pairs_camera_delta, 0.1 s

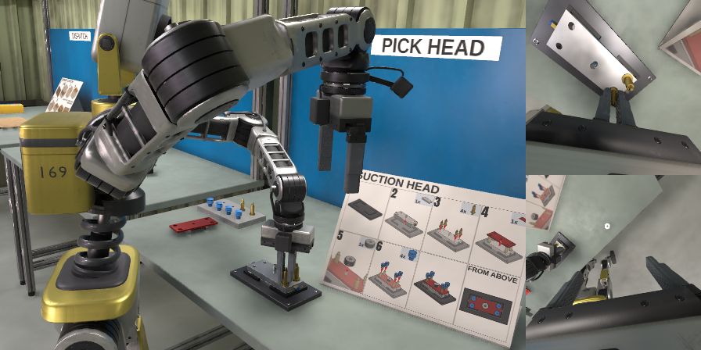R 113 -3 710, -3 96 27, 19 27 -94, 110. L 52 228 1064, -3 96 27, 94 12 -31, 11. Base. Camera 563, 3 -96 -27

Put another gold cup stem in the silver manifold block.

R: position x=+0 y=+0 z=+0 | L: position x=+0 y=+1 z=+0 grip=+15 | base forward=+0 left=+0 turn_left=+0.0
